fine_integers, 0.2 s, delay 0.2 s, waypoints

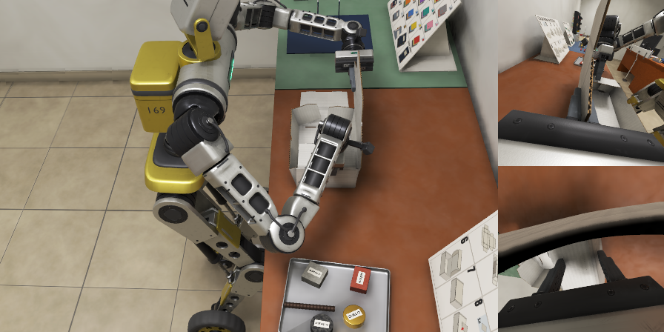R 365 -27 94, 0 37 -93, 0 -93 -37, 61. L 436 200 165, 2 -98 -21, -100 -2 -3, 3. Base. Camera 298 -1066 1221, -11 67 -74, 99 8 -7
36485,-2686,9405,-27636,-57,27,6104,43559,20002,16540,13656,-13700,11383,252,0,0,0

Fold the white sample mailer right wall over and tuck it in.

36490,-2646,9645,-27602,26,5,6110,43547,19986,16548,13578,-13605,11466,0,-3,9,0
